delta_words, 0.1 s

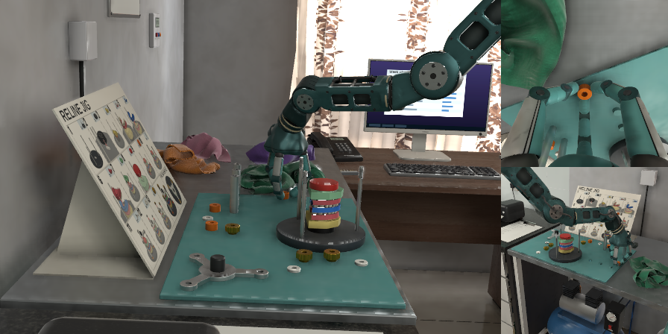R 90 375 1375, 0 100 0, 59 0 -81, 23, tips 0 -20 152, 18 10 151, -17 10 152. Base. Camera 400, 1 23 97, 100 -3 0

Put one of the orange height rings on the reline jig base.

R right 3 up 26 near 6 close 5t500504500i498499501m502499501 B500500500
